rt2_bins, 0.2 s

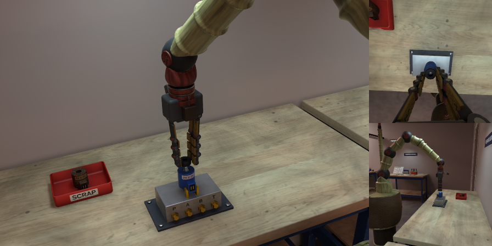R 621 -9 166, 0 1 -100, -27 -96 -1, 30. Camera -47 556 720, 68 -58 -46, -67 -74 -5

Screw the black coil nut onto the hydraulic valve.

0 128 128 128 128 128 126 218
